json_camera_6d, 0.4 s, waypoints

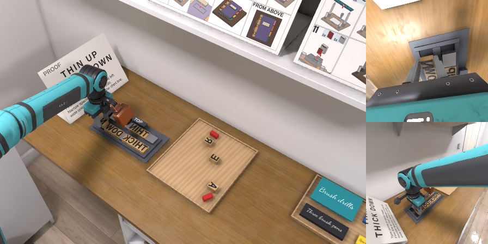R -321 -5 1466, -1 66 75, 58 -60 55, 33. Base. Camera 1137, 1 -67 -75
{"arm": {"position": [-0.321, -0.005, 1.466], "rotation": [-0.815, -0.438, 0.379, 0.580, -0.605, 0.546], "gripper": 0.033}, "base": [0.000, 0.000, 0.000]}

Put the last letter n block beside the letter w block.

{"arm": {"position": [-0.320, -0.002, 1.469], "rotation": [-0.815, -0.436, 0.382, 0.580, -0.605, 0.546], "gripper": 0.029}, "base": [0.000, 0.000, 0.000]}
